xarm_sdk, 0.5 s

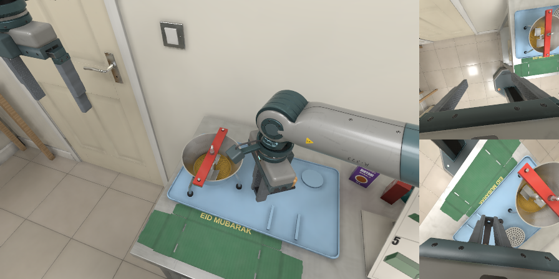R 532 -184 153, 1 1 -100, 84 54 1, 23. L 495 296 354, 0 0 -100, 0 -100 0, 128. Base. Camera 223 -172 666, 63 24 -74, 34 -94 -2
right.set_servo_cartesian([532.1, -184.2, 152.6, 179.1, -0.3, 122.6])
right.set_gripper_position(156)
left.set_servo_cartesian([495.4, 296.3, 353.9, 180.0, 0.1, 0.0])
left.set_gripper_position(850)
base.move(0.0, 0.0, 0.0)

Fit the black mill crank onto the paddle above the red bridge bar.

right.set_servo_cartesian([552.1, -146.5, 186.7, 179.5, 0.2, 170.0])
right.set_gripper_position(3)
left.set_servo_cartesian([495.1, 296.4, 354.1, 180.0, 0.1, 0.0])
